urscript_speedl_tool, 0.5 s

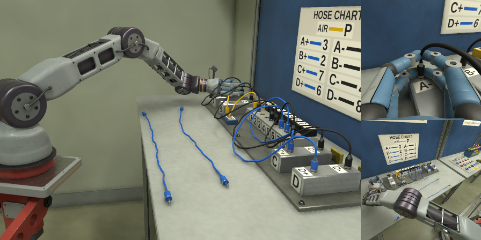R 264 312 1377, 98 4 -18, -18 -4 -98, 0, tips 19 -4 146, 18 6 147, -18 12 146, -18 -13 146. Base. Camera 402, 0 32 95, 100 0 0

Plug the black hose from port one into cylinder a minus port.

speedl(in_tool([0.030, -0.041, -0.094, 0.00, 0.00, 0.00]), a=5)
rq_move(209)
set_thumb([0.000, -0.045, 0.012])
set_index([0.000, 0.055, 0.020])
set_middle([0.000, 0.045, 0.019])
set_ring([0.000, -0.046, 0.018])
set_base([0.000, 0.000, 0.000])
